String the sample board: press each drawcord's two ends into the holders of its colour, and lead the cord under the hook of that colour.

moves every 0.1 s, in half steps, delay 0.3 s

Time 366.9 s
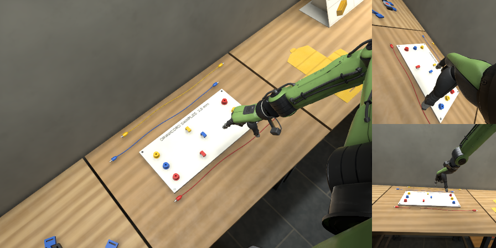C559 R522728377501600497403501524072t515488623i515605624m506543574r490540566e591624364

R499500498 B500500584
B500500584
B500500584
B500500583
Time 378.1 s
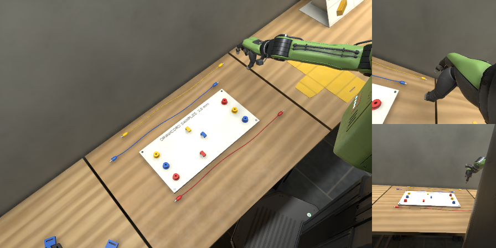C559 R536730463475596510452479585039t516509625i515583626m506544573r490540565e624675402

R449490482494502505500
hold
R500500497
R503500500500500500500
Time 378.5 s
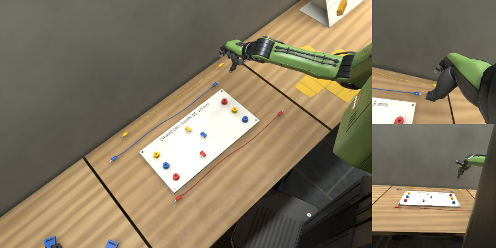C559 R521727458471596505456482588042t515508625i515586626m506543574r490540566e613679398

R499500498i500501500
R485496494498500501500
R470492489497502503500i500499500
R460488483494502502500t500503500i500494500m500500499
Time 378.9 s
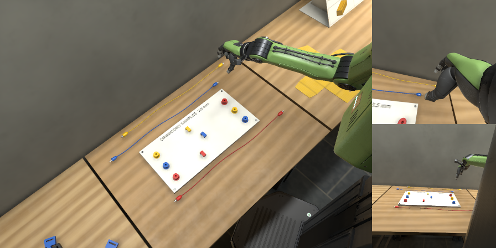C559 R521727458471596505456482588043t515507625i515586625m506543574r490540566e610680398

R455486480494500502500t500500499i500498500m500501500
R451482478494500505500t500504500i500495500m500500499
R446482475494500505500t501512499i501488499m500500497r500500497
R442478473493498504500t500501500i500498500m500499500r500500501
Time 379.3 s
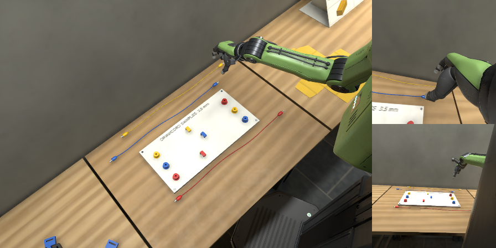C559 R514725455469595502457484589040t515508625i515583625m506543574r490540566e606681396

R436474470491498505500t500499500i500503500m500500501r500500501
R432468465491498505500t500496500m500500502
R430466462491496505500t500501500i500501500
R427462459491496505500
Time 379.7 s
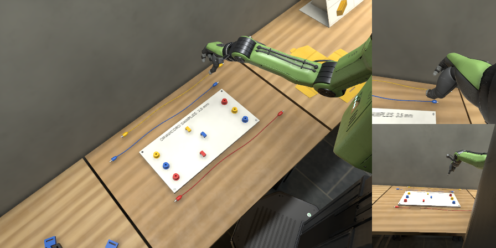C559 R500720449466594496457488590034t515512624i515579625m506543573r490540566e593682393

R426458457489494506500t500501500
R426454454491494508500t500506500i500494500r500500499
R427450452492492506500t500503500i500497500r500500499
R428446448491490505500t500509499i500491499m500500499
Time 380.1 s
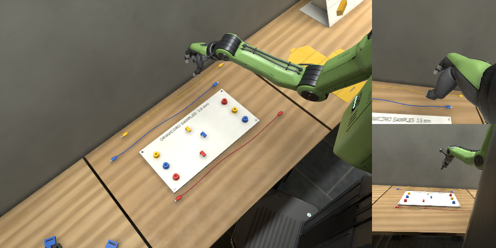C559 R484712440462592488454493589034t515513624i515581625m506543574r490540566e579681389

R429442445491490505500t500501500i500499500m500500501r500500501
R430440443492490506500t500504500i500495500m500500499r500500501
R433436444492490506500t500499500i500501500m500500501
R437434443494488505500t500504499i500495499m500500499r500500499
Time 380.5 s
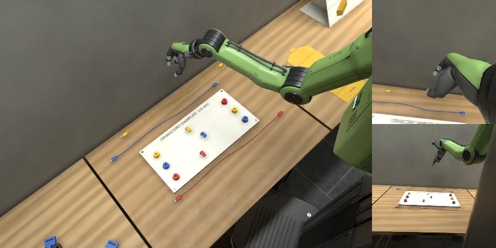C559 R470702431460589480450496586025t515519624i515574625m506544574r490540565e569678386

R442434442494488505500t499500500i499500500m500500501r500500499
R447434442494488505500t500504500i500496500m500500499
R450434443495488504500t500500501i500501501m500500501r500500501
R456436446495488504500t501505499i501495499m500500499r500501500
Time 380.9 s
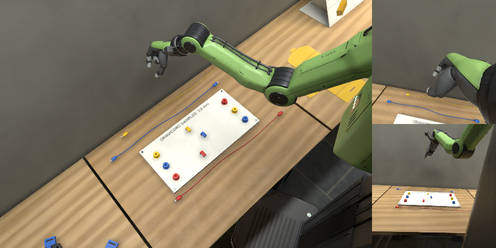C559 R454686417458586471442499581021t515521624i515571625m506543574r490540565e553671380

R461440446497488505500t500500501i499500500m500500501r500500501
R468444449498488504500t500500501
R472446453498490504500t500499500i500502500
R476450458497490503500i500500501
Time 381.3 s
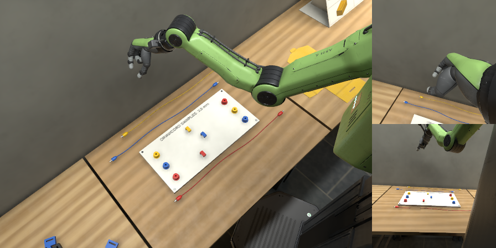C559 R444673405458584465435499576017t515524624i516569625m506543573r490541566e543664375

R480458462498492501500i500499500
R489476478
hold
hold
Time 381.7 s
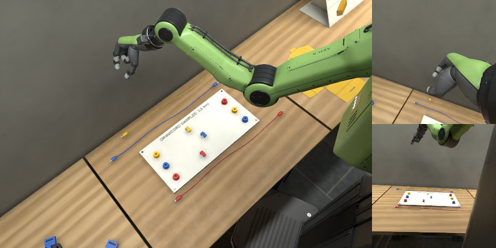C559 R439663396459583461430499571019t515523624i515571626m506543574r490540566e539660373

R500500500500500500500
hold
R499504498
R500512500e502514499
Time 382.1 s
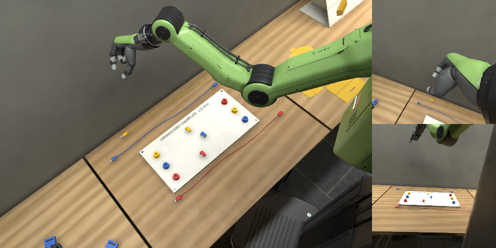C559 R438661395459582460429499570019t515523624i515570625m506543574r490540566e537658372

R500522500e500526500
R500530500e500534500
R500538500e502540499
R500546500e503544497
